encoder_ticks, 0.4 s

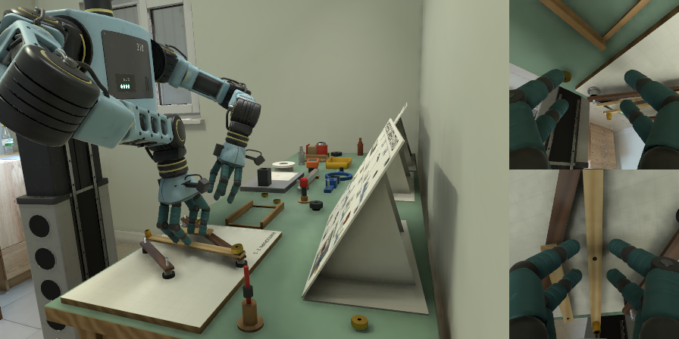R joints 64 49 -107 136 -136 75 31, 274 -112 43, 11 7 -99, -42 -90 -11, 28, tips 18 -22 131, 19 22 131, -19 22 131, -19 -22 131. L joints 57 46 -85 121 -98 80 13, 285 88 78, -32 -20 -93, 53 -85 0, 60, tips 19 38 131, 19 -38 131, -19 -37 132, -19 38 131. Torso joints 738. Base. Camera 585 -805 326, -22 96 -20, 98 21 -5
2772,2602,831,3597,499,2906,2397,28,18,-22,131,19,22,131,-19,22,131,-19,-22,131,2697,2575,1081,3419,935,2953,2201,60,19,38,131,19,-38,131,-19,-37,132,-19,38,131,738,0,0,2048

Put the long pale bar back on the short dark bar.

2767,2606,823,3609,475,2907,2401,28,18,-22,131,19,22,131,-19,22,131,-19,-22,131,2698,2575,1081,3419,935,2953,2201,60,19,38,131,19,-38,131,-19,-37,132,-19,38,131,738,0,0,2048
